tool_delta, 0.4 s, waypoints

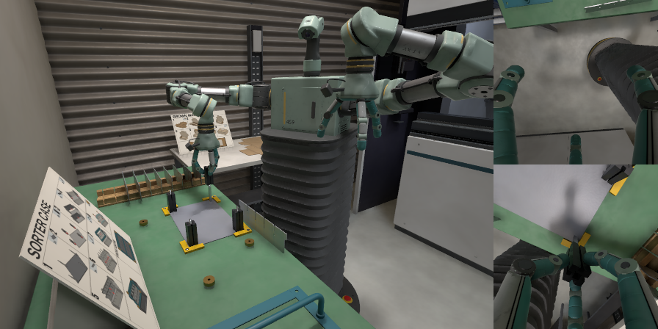R -154 341 958, -2 100 2, -45 -2 89, 23, tips 0 -18 144, 18 10 145, -18 10 145. L 260 152 657, 0 100 0, -79 0 61, 142, tips 0 82 147, 71 -41 147, -71 -41 147. Base. Camera 472, -1 32 95, 100 3 0

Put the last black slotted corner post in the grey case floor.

R499499524500500499485t500504498i480496491m519496491 L500500500 B500500500
